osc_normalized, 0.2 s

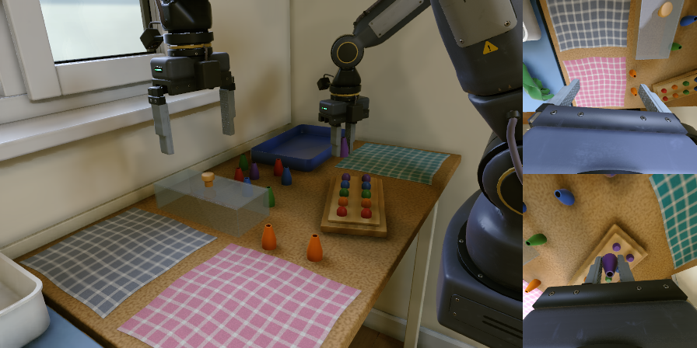R 472 -78 108, 0 0 -100, -30 -95 0, 27. L 486 323 236, 0 0 -100, 0 -100 0, 110. Base. Camera 24 669 397, 64 -67 -37, -73 -68 -4

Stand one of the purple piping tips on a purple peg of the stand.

[-0.169, -0.145, -0.036, 0.000, 0.000, 0.000, 0.57, 0.000, 0.000, 0.000, 0.000, 0.000, 0.000, -1.00, 0.000, 0.000, 0.000]
